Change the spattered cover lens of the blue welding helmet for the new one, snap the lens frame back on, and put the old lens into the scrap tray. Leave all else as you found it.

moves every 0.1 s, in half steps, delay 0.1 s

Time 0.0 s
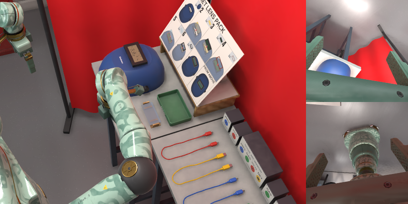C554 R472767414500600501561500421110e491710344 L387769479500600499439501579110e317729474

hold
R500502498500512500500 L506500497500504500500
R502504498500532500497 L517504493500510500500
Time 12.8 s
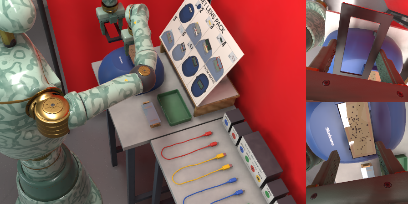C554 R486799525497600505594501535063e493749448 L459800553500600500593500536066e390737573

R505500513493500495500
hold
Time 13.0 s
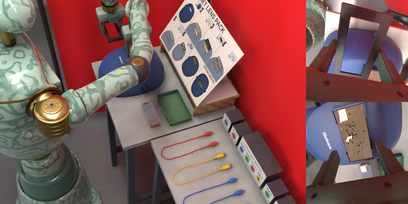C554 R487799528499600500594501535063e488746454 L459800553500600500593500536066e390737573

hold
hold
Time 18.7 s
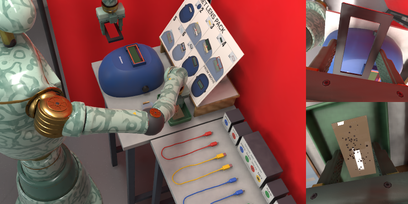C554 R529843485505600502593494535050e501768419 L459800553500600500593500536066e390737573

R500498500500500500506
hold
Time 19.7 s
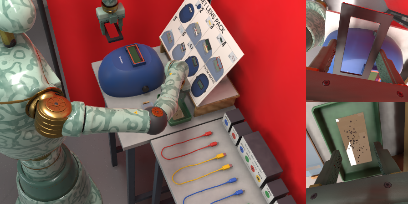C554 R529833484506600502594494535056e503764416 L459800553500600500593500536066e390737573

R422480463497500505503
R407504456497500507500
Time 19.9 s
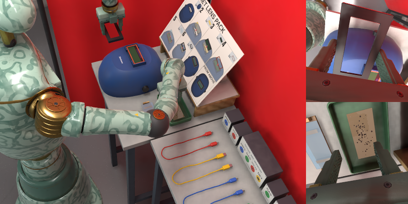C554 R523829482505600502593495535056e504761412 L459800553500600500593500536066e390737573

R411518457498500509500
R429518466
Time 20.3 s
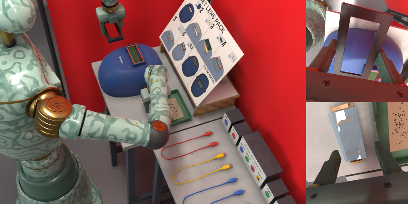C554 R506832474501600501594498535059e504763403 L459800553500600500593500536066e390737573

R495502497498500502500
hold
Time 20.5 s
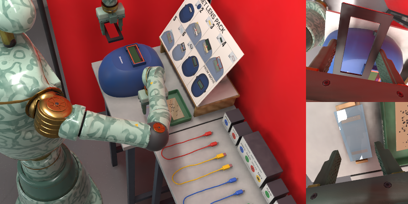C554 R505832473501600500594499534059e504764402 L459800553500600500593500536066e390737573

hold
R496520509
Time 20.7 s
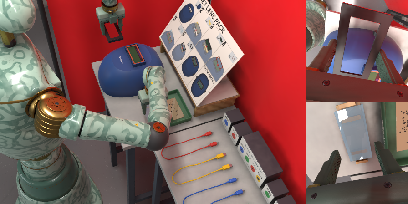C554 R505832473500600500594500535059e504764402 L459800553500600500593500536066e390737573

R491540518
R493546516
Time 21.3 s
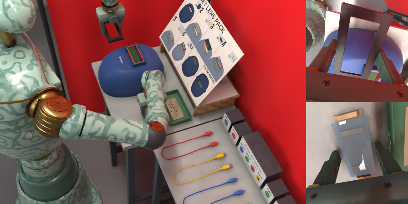C554 R504842476500600500594500535059e502769406 L459800553500600500593500536066e390737573

R500500500500500500497
hold
hold
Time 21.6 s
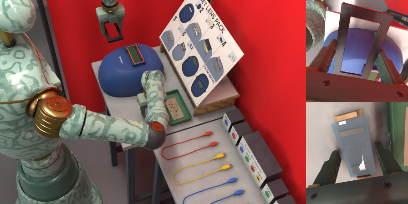C554 R504842476500600500594500535059e502769406 L459800553500600500593500536066e390737573

R498500498500500500497
hold
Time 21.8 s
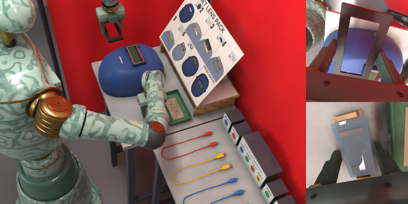C554 R504842476500600500594500535056e502769406 L459800553500600500593500536066e390737573

R500498500500500500497
R500498500
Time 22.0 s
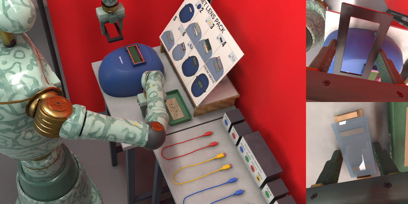C554 R504842476500600500594500535053e502769406 L459800553500600500593500536066e390737573

R500498500500500500497
hold
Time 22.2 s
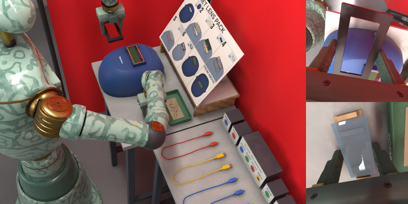C554 R504842476500600500594500535051e502769406 L459800553500600500593500536066e390737573

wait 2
R498500498502500500497
hold
R500498498500500500500
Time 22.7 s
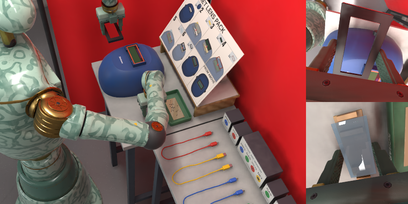C554 R504842476500600500594500535050e502769406 L459800553500600500593500536066e390737573

R500498500
R500496500
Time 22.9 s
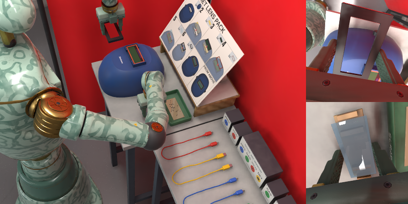C554 R504842476500600500594500535050e502769405 L459800553500600500593500536066e390737573

R498484500
R498464500
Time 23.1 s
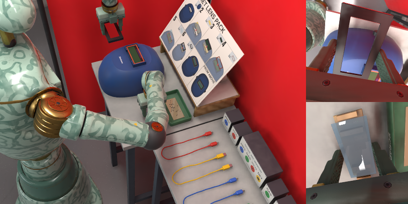C554 R504842476500600500594500535050e502769406 L459800553500600500593500536066e390737573

R497436505
R496412511
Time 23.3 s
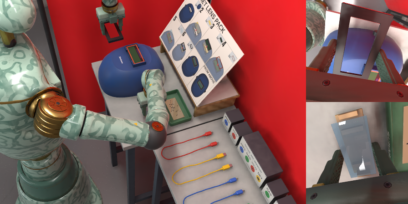C554 R504838476500600500594500535050e502768405 L459800553500600500593500536066e390737573

R493398520
R489396528
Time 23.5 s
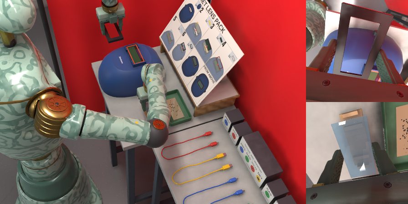C554 R504829477500600500594500535050e504763405 L459800553500600500593500536066e390737573

R485396539
R483402550
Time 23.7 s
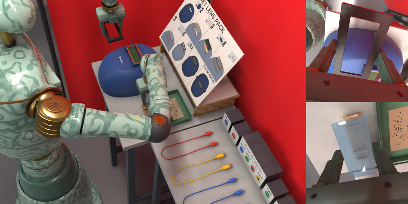C554 R503818480500600501594500535050e505758407 L459800553500600500593500536066e390737573

R478422567502500498500
R471446585504500497500
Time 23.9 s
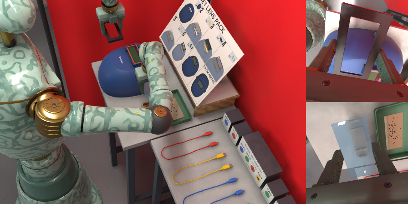C554 R501808485500600501594500535050e506752413 L459800553500600500593500536066e390737573

R465472598503500495500
R465490606505500495500
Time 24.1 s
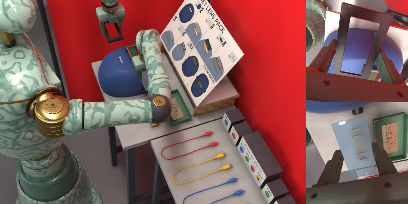C554 R498802494501600502594498535050e505749421 L459800553500600500593500536066e390737573

R465500608507498495500
R465504606507498495500
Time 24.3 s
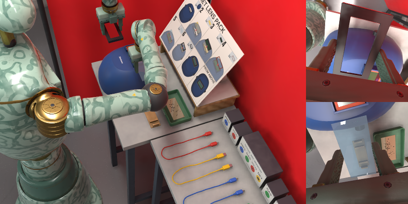C554 R494801505503600503594497535050e502749432 L459800553500600500593500536066e390737573

R468508593507500495500
R474512578
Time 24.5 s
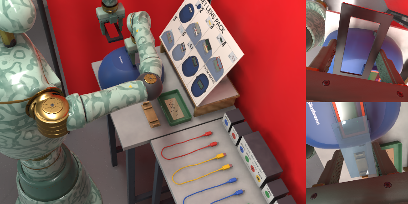C554 R491801516504600505593495535050e497749442 L459800553500600500593500536066e390737573

R480516559504500497500
R486518543
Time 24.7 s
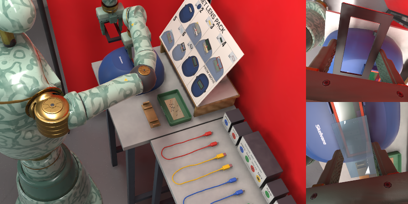C554 R488802525505600506593493535050e492749449 L459800553500600500593500536066e390737573

R492512524
hold
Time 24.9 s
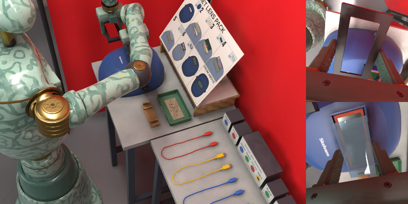C554 R486804530506600506593492535050e488750454 L459800553500600500593500536066e390737573

hold
R500500498
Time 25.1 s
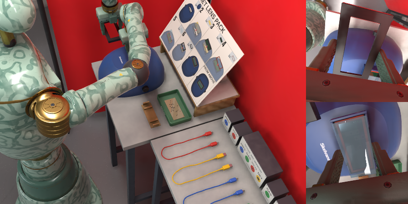C554 R486804531506600506593492535050e487750455 L459800553500600500593500536066e390737573

hold
hold
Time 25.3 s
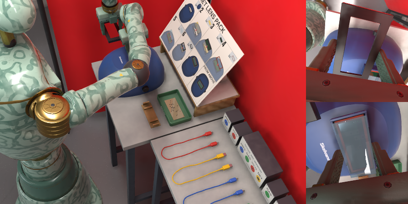C554 R486805531506600507593492535050e488750455 L459800553500600500593500536066e390737573

R500506500
R500514500
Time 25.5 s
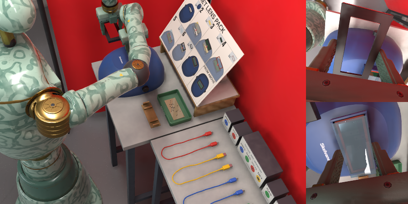C554 R486805531506600507593492535050e488750455 L459800553500600500593500536066e390737573

R500516500
R500510500
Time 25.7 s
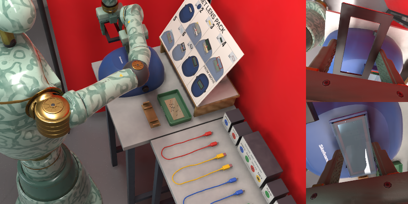C554 R486807531506600507593492535050e487751455 L459800553500600500593500536066e390737573

R500504498
R499502496
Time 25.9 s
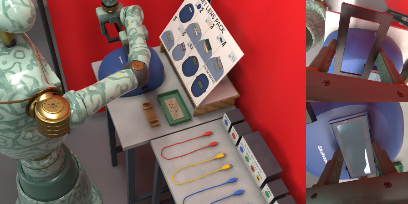C554 R486808531506600507593492535050e487752455 L459800553500600500593500536066e390737573

R499500496496500499500
R500500498493500497500
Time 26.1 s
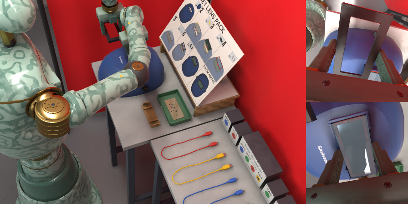C554 R486808531506600507593492535050e487752454 L459800553500600500593500536066e390737573

R498500498
R496502499496500501500
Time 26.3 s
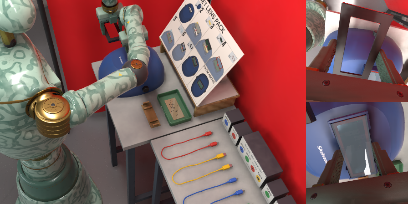C554 R486808531507600504593492535050e486752456 L459800553500600500593500536066e390737573

R498504498495500507500
R498504498494500513500
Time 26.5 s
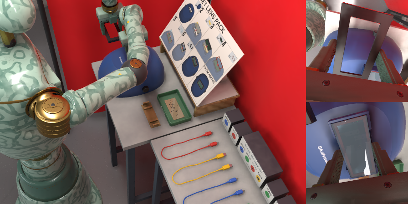C554 R485808530506600503593493535050e486751456 L459800553500600500593500536066e390737573

hold
R498500500499500504500
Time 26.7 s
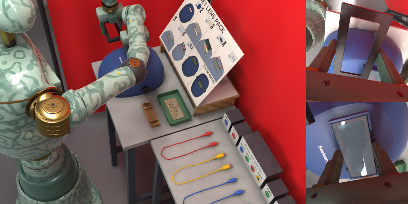C554 R485809530501600501593499535050e485752457 L459800553500600500593500536066e390737573

hold
hold
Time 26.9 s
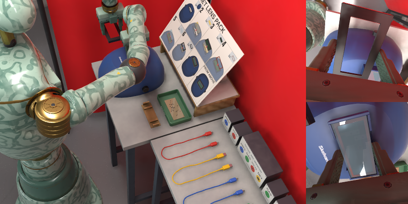C554 R485809531500600500594500535050e485752458 L459800553500600500593500536066e390737573

R500498498500500500511
hold
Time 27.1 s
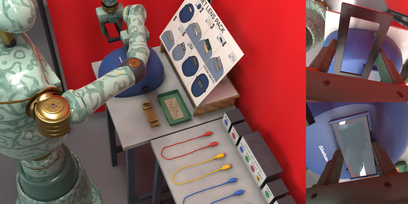C554 R485809531500600500594500535050e484752458 L459800553500600500593500536066e390737573

hold
hold
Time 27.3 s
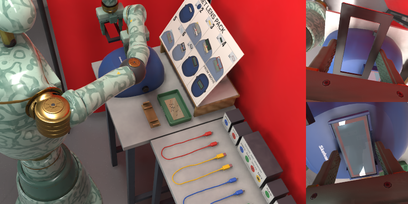C554 R485809530500600500593500535061e485752458 L459800553500600500593500536066e390737573

R500496500
R500484500
R499466496
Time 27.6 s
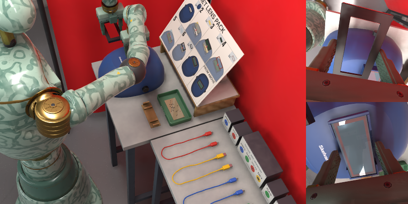C554 R485808530500600500594500535061e485751458 L459800553500600500593500536066e390737573

R501448473
R503442449
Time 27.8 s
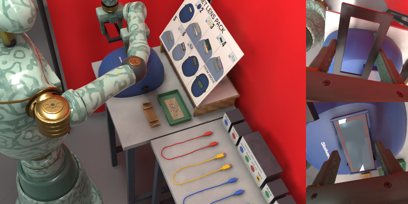C554 R485804530500600500593499535061e485750457 L459800553500600500593500536066e390737573

R506452422
R507468403 L503498495
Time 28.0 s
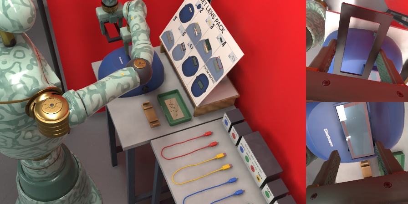C554 R486798524501600501593499536061e490746452 L459800553500600500593500536066e390737573

R509478395 L516500485500500498500
R509480393 L531500470499500496500
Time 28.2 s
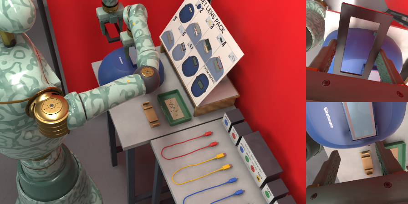C554 R487795513501600501593499536061e496745443 L459800553500600500593500536066e390737573

R507480393 L550500452501500494500
R506480399 L564500437501500492500
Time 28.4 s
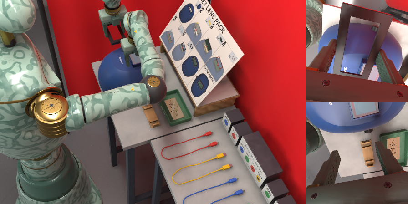C554 R488793502501600501593499535061e501745433 L463800549502600500593499536066e393737572

R505484416 L571500432499500492500
R503490440 L569502434499500492500
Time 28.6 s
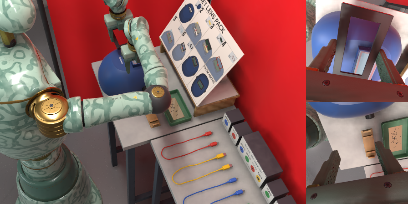C554 R488791492501600501593499535061e504744423 L471800542504600500593496536066e399738568

R502494469 L559508446501500492500
L545516459
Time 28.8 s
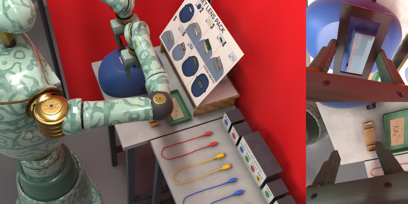C554 R489790487500600501593499535061e506743417 L478801535506600499593494536066e406738564

R498498498 L533522471499500496500
L523522480
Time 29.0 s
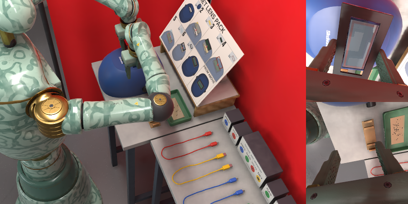C554 R489790486500600501594499535061e506743416 L482803532508600500593493536066e411740560

L512514490
hold
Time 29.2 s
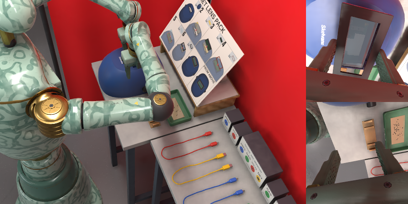C554 R489790486500600501594500535061e506743416 L485805530509600499593492536066e413742558

hold
hold
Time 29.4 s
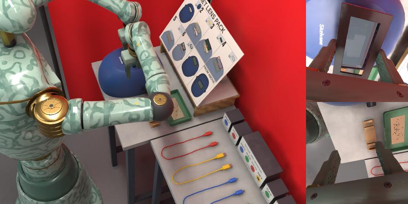C554 R489790486500600501594500535061e506743416 L485805530509600499593492536066e414742557

hold
L500502498
L497506496500498500500
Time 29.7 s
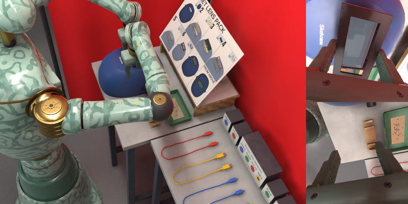C554 R489790486500600501594500535061e506743416 L485805530509600499593492536066e413742557

L497508496
L498508498
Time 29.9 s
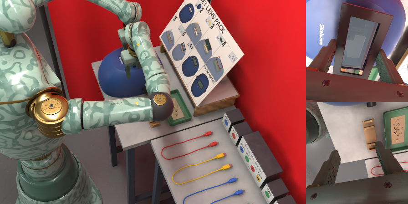C554 R489790486500600501594500535061e506743416 L485806530509600499593492536066e414743557

L500506498
L501502496
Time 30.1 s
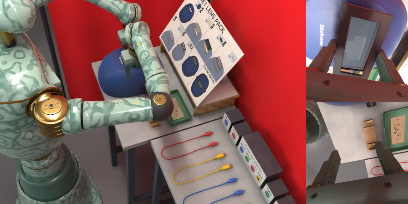C554 R489790486500600501594500535061e506743416 L484807529509600499593492537066e414743557

L501500496504500501500
L500502498507500503500
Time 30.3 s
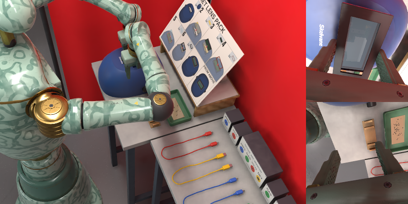C554 R489790486500600501594500535061e506743416 L485808529509600499593492537066e414743557

R500500498 L500502500
L502500502502500502500
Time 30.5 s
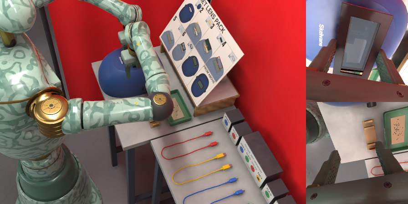C554 R489790486500600501594500535061e506743416 L485808529508600502593492536066e415743556

L502502502498500509500
L500506500494500513500
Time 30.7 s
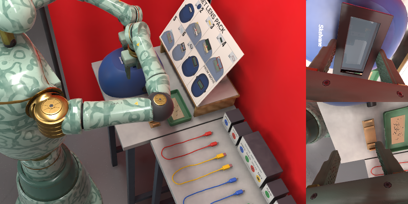C554 R489790486500600501594500535061e506743416 L485808529507600502593492536066e415743556

L500508500496500511500
L498508500
